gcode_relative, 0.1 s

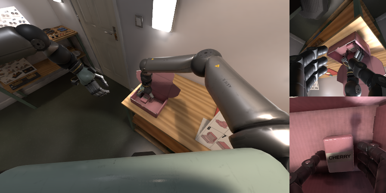R 585 -46 862, 0 0 -100, 64 76 0, 73, tips 0 -44 145, 23 45 147, 0 46 147, -23 47 147. L 496 196 1090, -7 -50 -86, 100 1 -9, 39, tips 0 30 145, 23 -28 147, 0 -28 146, -23 -28 146. Base. Head -4 54. Camera 129 -3 1504, 58 -4 -81, -7 -100 0

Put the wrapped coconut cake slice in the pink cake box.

T1 G91 G1 X0.1 Y0.0 Z4.6 A0.0 B0.0 C0.0 S71.7
T2 G91 G1 X0.0 Y0.0 Z0.0 A0.0 B0.0 C0.0 S39.7
